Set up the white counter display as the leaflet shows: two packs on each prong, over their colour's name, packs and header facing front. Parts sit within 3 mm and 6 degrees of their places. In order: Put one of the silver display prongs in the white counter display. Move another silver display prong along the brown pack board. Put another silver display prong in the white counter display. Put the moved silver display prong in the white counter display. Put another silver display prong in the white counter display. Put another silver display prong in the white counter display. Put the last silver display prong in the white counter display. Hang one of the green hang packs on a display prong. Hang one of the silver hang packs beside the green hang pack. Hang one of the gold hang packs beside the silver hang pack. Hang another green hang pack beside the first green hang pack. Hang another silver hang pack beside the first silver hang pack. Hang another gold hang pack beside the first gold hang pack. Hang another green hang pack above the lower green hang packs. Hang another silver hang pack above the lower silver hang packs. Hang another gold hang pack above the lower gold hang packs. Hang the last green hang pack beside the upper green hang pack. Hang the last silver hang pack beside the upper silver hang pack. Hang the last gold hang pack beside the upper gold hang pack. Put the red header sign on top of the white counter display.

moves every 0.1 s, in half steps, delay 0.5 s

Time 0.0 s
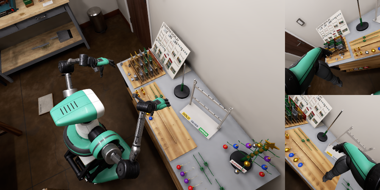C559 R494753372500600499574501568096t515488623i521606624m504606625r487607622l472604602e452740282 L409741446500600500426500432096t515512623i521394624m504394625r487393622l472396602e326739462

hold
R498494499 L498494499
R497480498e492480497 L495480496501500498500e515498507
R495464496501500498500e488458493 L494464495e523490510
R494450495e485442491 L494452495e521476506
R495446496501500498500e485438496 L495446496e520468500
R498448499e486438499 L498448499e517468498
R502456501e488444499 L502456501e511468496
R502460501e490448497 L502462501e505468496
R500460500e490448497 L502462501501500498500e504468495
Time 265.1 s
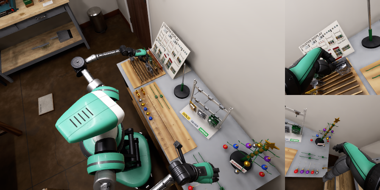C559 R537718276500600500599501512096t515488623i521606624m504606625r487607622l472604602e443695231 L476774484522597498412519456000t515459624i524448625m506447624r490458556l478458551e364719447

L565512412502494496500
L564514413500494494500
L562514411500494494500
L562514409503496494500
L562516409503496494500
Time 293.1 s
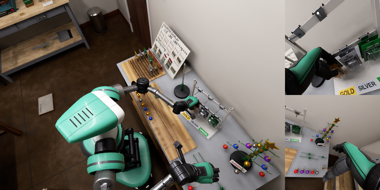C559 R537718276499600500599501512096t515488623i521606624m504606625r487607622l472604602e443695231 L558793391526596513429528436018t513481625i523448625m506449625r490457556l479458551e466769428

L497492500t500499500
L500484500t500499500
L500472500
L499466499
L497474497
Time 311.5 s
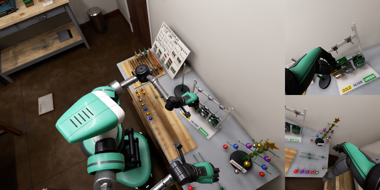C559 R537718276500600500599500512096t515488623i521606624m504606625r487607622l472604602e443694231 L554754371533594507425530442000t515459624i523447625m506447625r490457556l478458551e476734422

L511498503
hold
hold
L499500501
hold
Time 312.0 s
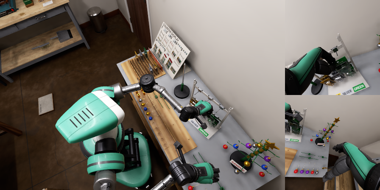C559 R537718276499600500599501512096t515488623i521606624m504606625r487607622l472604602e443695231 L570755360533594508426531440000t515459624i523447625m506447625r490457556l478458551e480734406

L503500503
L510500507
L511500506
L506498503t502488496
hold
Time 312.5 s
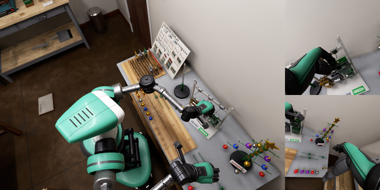C559 R537718276499600500599501512096t515488623i521606624m504606625r487607622l472604602e443695231 L570755360534594507426532440000t515459624i523447625m506447625r490457556l478458551e480734407

hold
hold
hold
L507500504504500499500
L512502507509502497500
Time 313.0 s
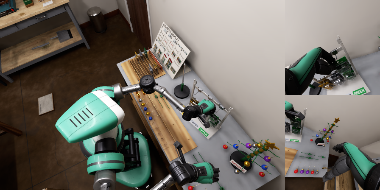C559 R537718276499600500599501512096t515488623i521606624m504606625r487607622l472604602e443695231 L572755361534594507426532440000t515459624i523447625m506447625r490457556l478458551e480734406

L512502510
L514500512
L514500512
L511500509
L508502509499500501500
L507502507497500503500
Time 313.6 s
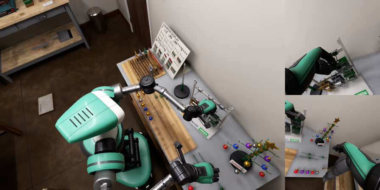C559 R537718276499600500599501512096t515488623i521606624m504606625r487607622l472604602e443695231 L574756363535593511426535442000t515459624i523447625m506447625r490457556l478458551e480734406

L507502507496500504500
L508502506496500507500
L507502504496506507500
L503500503494510505500
L500500503496508504500
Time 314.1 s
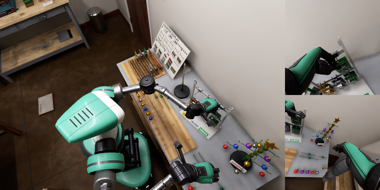C559 R537718276499600500599501512096t515488623i521606624m504606625r487607622l472604602e443695231 L577756365534593510426533442000t515459624i523447625m506447625r490457556l478458551e480734405

hold
hold
L500498500
hold
hold
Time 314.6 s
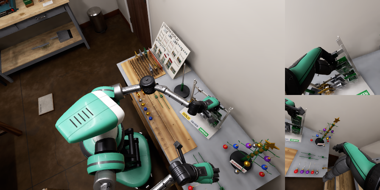C559 R537718276499600500599501512096t515488623i521606624m504606625r487607622l472604602e443695231 L579757366529596504421526444000t515459624i523447625m506447625r490457556l478458551e480734406

hold
L499496501
hold
L500498500
L500500500
hold
Lt501504499i500501500m500501500l501500500
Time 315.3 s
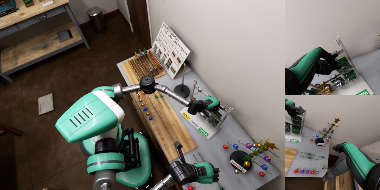C559 R537718276499600500599501512096t515488623i521606624m504606625r487607622l472604602e443695231 L579757366529596504421526445000t515459624i523447625m506447625r490457556l478458551e480734406

Lt502503499i500501500m500501500
Li500501500m500499500
Lt501505500i500500499m500499500
Lt501507501i500499500
Lt499509501i500499500
Lt498505501m500501500
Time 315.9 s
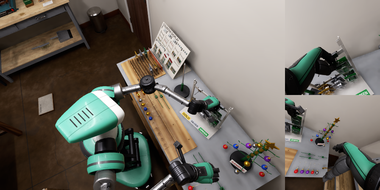C559 R537718276499600500599501512096t515488623i521606624m504606625r487607622l472604602e443695231 L579757366529596504421526445000t516462624i524447625m506448625r490457556l478458551e480734406

Lt497502500
hold
hold
hold
hold
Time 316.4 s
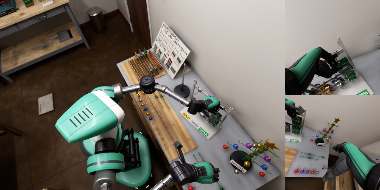C559 R537718276499600500599501512096t515488623i521606624m504606625r487607622l472604602e443695231 L579757366529596504421526445009t516471624i524447625m506447625r490457556l478458551e480734406

hold
hold
hold
hold
hold
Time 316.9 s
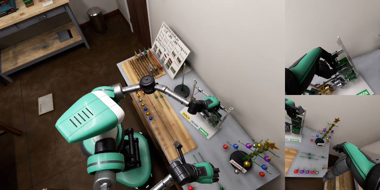C559 R537718276499600500599501512096t515488623i521606624m504606625r487607622l472604602e443695231 L579757366529596504421526445008t514471624i524447625m506448625r490457556l478458551e480734406

hold
hold
hold
hold
hold
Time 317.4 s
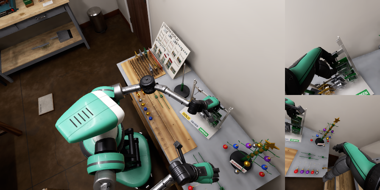C559 R537718276499600500599501512096t515488623i521606624m504606625r487607622l472604602e443695231 L579757366529596504421526445008t514471624i524447625m506448625r490457556l478458551e480734406

hold
hold
hold
L500494500
L500484500
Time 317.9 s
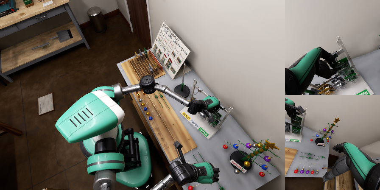C559 R537718276499600500599501512096t515488623i521606624m504606625r487607622l472604602e443695231 L579757366529596504421526445008t514471624i524447625m506448625r490457556l478458551e480734406

L500468500
L494458500e497474497
L477458499
L457464504
L440476524500502500500
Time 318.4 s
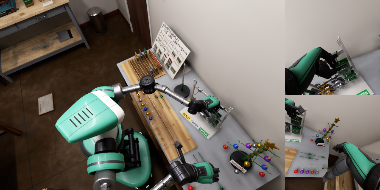C559 R537718276499600500599501512096t515488623i521606624m504606625r487607622l472604602e443695231 L579755366529596504421526445008t514471624i524447625m506448625r490457556l478458551e480734406

L426488547500502503500
L421498568500502503500
L421506577500502503500e453512602
L422512581498502504500e444512599
L424516582498504504500e439514590
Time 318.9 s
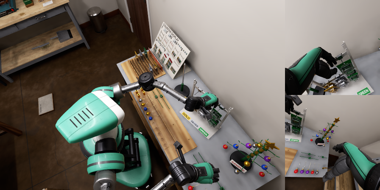C559 R537718276499600500599501512096t515488623i521606624m504606625r487607622l472604602e443695231 L571746368530595504421527445008t514471624i524447625m506448625r490457556l478458551e478730413

L427520583
L429520585500502503500
L431524587501504504500
L432526586500504506500
L434528587
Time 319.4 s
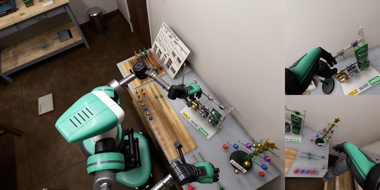C559 R537718276499600500599501512096t515488623i521606624m504606625r487607622l472604602e443695231 L550747388529596502419525447008t514471624i524447625m506448625r490457556l478458551e465734439

L436528587500502503500
L438528586500504503500
L438530586498504504500
L438532586
L438530586499504501500
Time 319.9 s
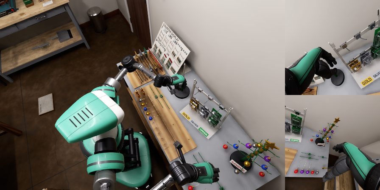C559 R537718276499600500599501512096t515488623i521606624m504606625r487607622l472604602e443694231 L532754412527596501417524449008t514471624i524447625m506448625r490457556l478458551e442739459

L439530587499504501500
L441530586500502503500e387490491
L441532586500502503500e397494481
L441532586499504501500e405496474
L442532587499504501500e415490470
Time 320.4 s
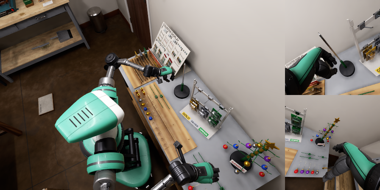C559 R537718276499600500599501512096t515488623i521606624m504606625r487607622l472604602e443694231 L513763438525597500415522452008t514471624i524447625m506448625r490457556l478458551e409739467

L441532586499502501500e427490469
L441534586499502501500
L442532587499502501500
L442536587500502503500
L442536584
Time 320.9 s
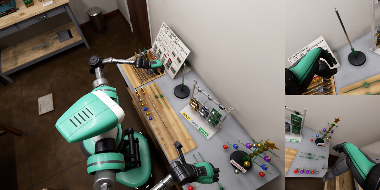C559 R537718276500600500599500512096t515488623i521606624m504606625r487607622l472604602e443694231 L499771459524597499413520454008t514471624i524447625m506448625r490457556l478458551e381736462

L446536580500502500500e478510485
L452534572499502501500
L463534557
L472532543501502501500
L484526524
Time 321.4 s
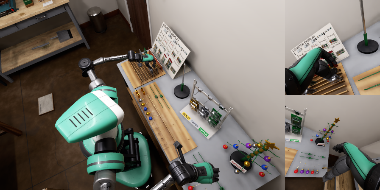C559 R537718276499600500599501512096t515488623i521606624m504606625r487607622l472604602e443694231 L483781483522598497412519456008t514471624i524447625m506448625r490457556l478458551e368734454

L493518510
L497508503
L499502501
L500500500
hold
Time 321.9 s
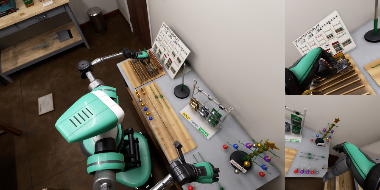C559 R537718276500600500599501512096t515488623i521606624m504606625r487607622l472604602e443695231 L474789497521598497411518457008t514471624i524447625m506448625r490457556l478458551e365737453

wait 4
L501500499
hold
hold
hold
L506504503t501498500i500491500m500489500r500503510l501502509
L511508506
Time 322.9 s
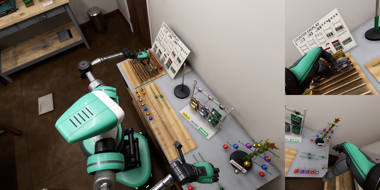C559 R537718276500600500599501512096t515488623i521606624m504606625r487607622l472604602e443695231 L473791498521598497411518457008t514471624i524447625m506448625r490457556l478458551e366737453

L517514509
L517518509l500500502
L514520506
L508522503
L504522502
L501518501
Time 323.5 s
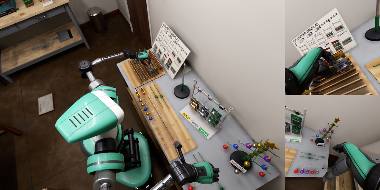C559 R537718276500600500599501512096t515488623i521606624m504606625r487607622l472604602e443695231 L476793499521598497411517457016t515469624i524438625m506438625r490460565l479461559e368737455

L500510500
hold
hold
L500500500
hold
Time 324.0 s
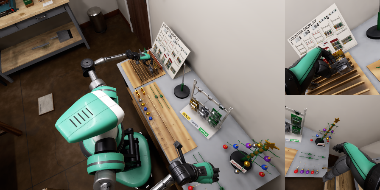C559 R537718276500600500599501512096t515488623i521606624m504606625r487607622l472604602e443695231 L478798500521598497411517457016t515469624i524438625m506437625r490460566l479461560e371738457

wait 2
Lt500495500i500504500m500504500
hold
Lt500495500i500504500m500504500
Lt500496500i500504500m500504500
Lt500496500i500504500m500504500
Lt500496500i500504500m500504500
Lt500496500i500505500m500504500
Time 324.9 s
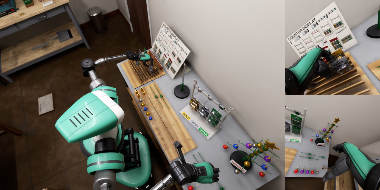C559 R537718276499600500599501512096t515488623i521606624m504606625r487607622l472604602e443695231 L478799500521598497411518457012t515467624i524440625m506439625r490460566l479461560e371738457

Lt500496500i500505500m500504500
Lt500498499i500501499m500501499
Lt501492497i499503498m500502498r500500499l500500499
Lt501487494i498505497m500504497r500500497l500500497
Lt501486494i498507497m500505497l501500497
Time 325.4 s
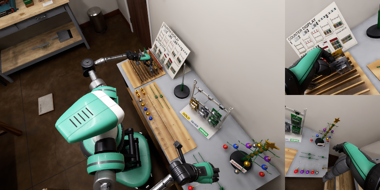C559 R537718276500600500599501512096t515488623i521606624m504606625r487607622l472604602e443695231 L478799500521598497411518457000t515460624i524445625m506445625r490460566l479461560e371738457

Lt501488495r500500497
Lr500500497l501499498
Ll500500498
Lr500500497l500500498
Lr500499497l500500498
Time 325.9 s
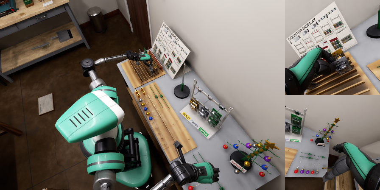C559 R537718276499600500599501512096t515488623i521606624m504606625r487607622l472604602e443695231 L478799500521598497411517457000t515458624i524447625m506446624r490460564l478461558e371738457

hold
Lr500499498l500499498
L500498500
L500494500
L500492500r500499499l500499499
L499490499
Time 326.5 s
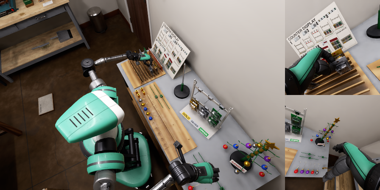C559 R537718276500600500599501512096t515488623i521606624m504606625r487607622l472604602e443695231 L478799500521598497411518457000t515458623i524447625m506447624r490459558l478460553e371738457

L499486499
L499484501t502488496r500499499l500500499
L499480501
L500474500
L500466500
L500454500
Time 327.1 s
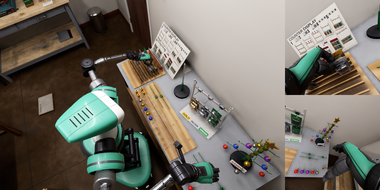C559 R537718276499600500599501512096t515488623i521606624m504606625r487607622l472604602e443695231 L478797499521598497411517457000t515458623i524447625m506447624r490458557l478458552e371737456

L503444494e494506497
L508438485e500506500
L518438467e500494500
L530446442
L541456421
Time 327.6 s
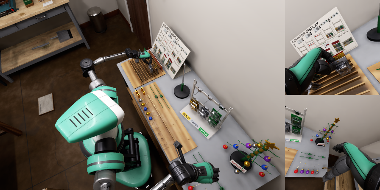C559 R537718276499600500599501512096t515488623i521606624m504606625r487607622l472604602e443695231 L478790500521598497411518457000t515458624i524447625m506446624r490457556l478459551e369737456

L548466408500498500500
L550474404500496497500
L550480404500496497500e531506518
L550480404500496497500
L551480403500496497500
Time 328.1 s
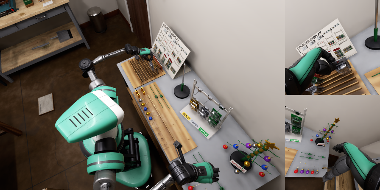C559 R537718276500600500599501512096t515488623i521606624m504606625r487607622l472604602e443694231 L484774488521598497411518457000t515458624i524447625m506446624r490457556l478459551e370735456

L551484403500496497500
L551484403502494496500
L551484403502494496500
L551486403500494497500
L553486404500494497500
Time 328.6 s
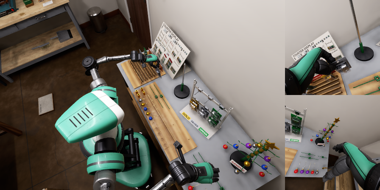C559 R537718276500600500599500512096t515488623i521606624m504606625r487607622l472604602e443694231 L496768464523597498413520454000t515458624i524447625m506446624r490457556l478459551e380735461

L553486404502494496500
L553484404502494496500
L554484403502494496500e635514475
L555486404502494496500e630508463
L555486404502494496500e625500449
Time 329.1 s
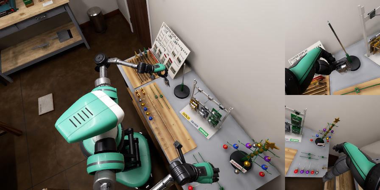C559 R537718276500600500599500512096t515488623i521606624m504606625r487607622l472604602e443694231 L510764437526596500417523450000t515458624i524447625m506446624r490457556l478459551e406739467

L557486406502496496500
L558486407502496496500
L561488407502494496500
L564488410502494496500
L568488417502496496500e573484417
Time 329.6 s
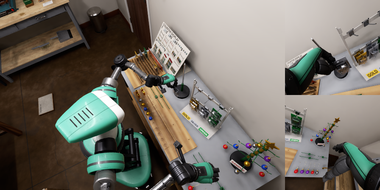C559 R537718276499600500599501512096t515488623i521606624m504606625r487607622l472604602e443695231 L525760411530595503421527445000t515458624i524447625m506446624r490457556l478459551e442742459

L570488429e558480424
L567490451500498497500
L562494478500498497500
L548496499500498497500
L531498509
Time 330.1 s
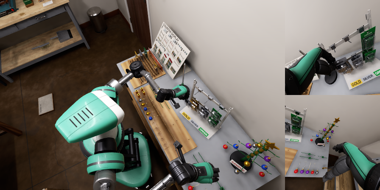C559 R537718276499600500599501512096t515488623i521606624m504606625r487607622l472604602e443694231 L544756383532594507425530441000t515458624i524447625m506446624r490457556l478459551e467740437

L515498510500500497500
hold
hold
L499500501
hold
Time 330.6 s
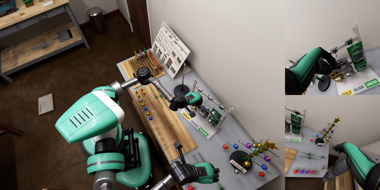C559 R537718276500600500599501512096t515488623i521606624m504606625r487607622l472604602e443695231 L558755377533594508427531440000t515458624i524447625m506446624r490457556l478459551e474738426

Lm499504499
hold
hold
L504502504503498497500
L510504510504496496500
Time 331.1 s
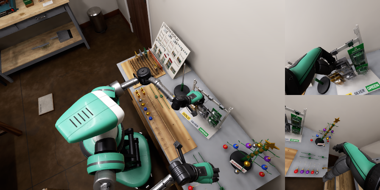C559 R537718276499600500599501512096t515488623i521606624m504606625r487607622l472604602e443695231 L559755378534594508427532440000t515458624i524447625m506446624r490457556l478459551e474738426

L512504510
L512500510
L512500510
L512500510
L510500507
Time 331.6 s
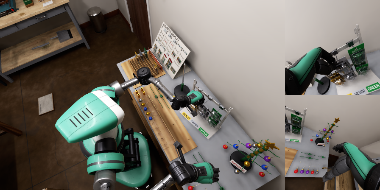C559 R537718276500600500599501512096t515488623i521606624m504606625r487607622l472604602e443695231 L560755379535593510428534439000t515458624i524447625m506446625r490457556l478459551e474739426

L507502507497500503500
L507502507496500504500
L507502507494500505500
L505502506493506507500
L504500504494510505500
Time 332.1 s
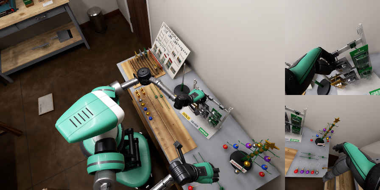C559 R537718276500600500599501512096t515488623i521606624m504606625r487607622l472604602e443695231 L563756381535593510428534439000t515458624i524447625m506446625r490457556l478459551e474739426

L501498501497508503500
hold
hold
Lt500505500i500501500m500501500l501500500
Lt501504500i500501500m500501500
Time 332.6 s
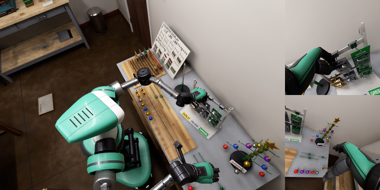C559 R537718276499600500599501512096t515488623i521606624m504606625r487607622l472604602e443695231 L565757383531595505425528440000t515458624i524447625m506446625r490457556l478459551e474739427

Lt502503499i500500499m500500499
Lt502504499i500499500m500499500
Lt501505500i500499500
L500500500t498509501
Lt497506501
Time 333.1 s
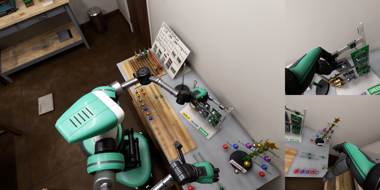C559 R537718276499600500599501512096t515488623i521606624m504606625r487607622l472604602e443695231 L565757383530595504424527441000t515461624i524447625m506446625r490457556l478458551e474739427

hold
hold
hold
hold
hold
